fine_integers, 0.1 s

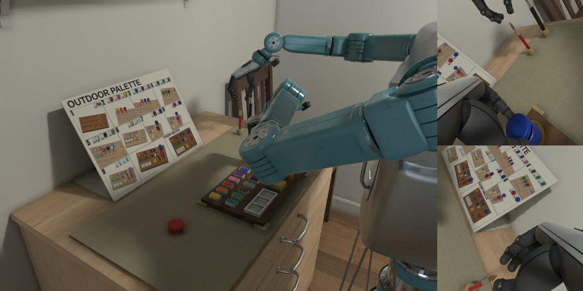R 652 -282 160, 0 0 -100, 87 50 0, 21, tips 15 29 124, 24 65 126, 6 65 125. L 486 -104 82, 0 0 -100, -97 25 0, 22, tips 16 -21 124, 15 -70 125, 6 -45 62. Base. Camera 88 742 554, 49 -75 -45, -84 -55 0
65244,-28227,16042,-15697,-27169,3,2115,1498,2875,12424,2409,6497,12570,635,6484,12526,48629,-10448,8213,19174,-24857,-31,2152,1586,-2113,12421,1469,-7011,12543,629,-4519,6228,0,0,0

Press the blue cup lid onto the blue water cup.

65240,-28231,16040,-15697,-27168,-1,2105,1531,2838,12389,2416,6518,12575,635,6449,12496,48678,-10439,8114,19157,-24858,-5,649,1682,-3513,12124,1677,-5610,12154,629,-4496,6289,2,-1,0
